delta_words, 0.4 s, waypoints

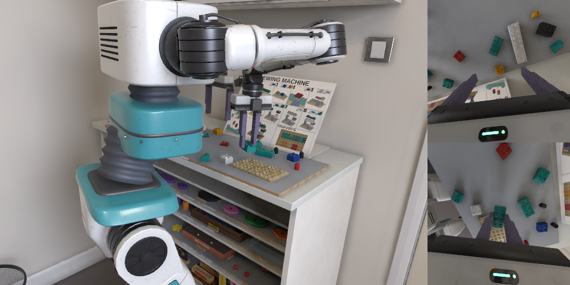R 131 324 1021, 0 100 0, 94 0 33, 30. L 31 296 1331, 0 100 0, -59 0 81, 128. Base. Camera 395, 1 30 95, 100 -5 0

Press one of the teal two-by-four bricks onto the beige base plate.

R right 14 down 1 near 31 tipnear 1 ccw 17 close 30 L right 0
